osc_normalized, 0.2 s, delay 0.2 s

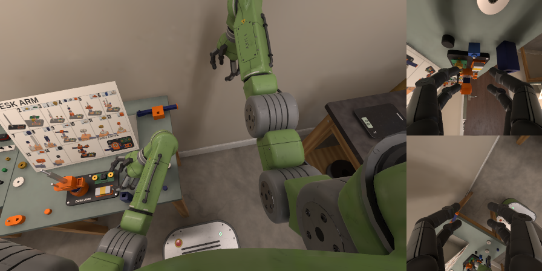R 653 -201 259, 14 9 -99, -84 -52 -16, 49, tips 19 -33 146, 18 32 147, -18 33 147, -18 -34 147. L 373 253 75, -11 79 -60, -99 -14 0, 53, tips 19 34 147, 18 -35 147, -18 -34 146, -18 34 147. Base. Camera 99 -13 785, 48 -9 -87, -19 -98 0

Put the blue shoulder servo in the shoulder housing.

[0.000, 0.000, 0.000, 0.000, 0.000, 0.000, 0.21, 0.000, 0.000, 0.000, 0.000, 0.000, 0.000, 0.000, 0.000, 0.000, 0.000, 0.000, 0.000, 0.006, -0.002, -0.116, 0.000, 0.000, 0.000, 0.29, 0.000, 0.002, 0.000, 0.000, -0.003, 0.000, 0.000, -0.005, 0.000, 0.000, 0.004, 0.000, 0.000, 0.000, 0.000]
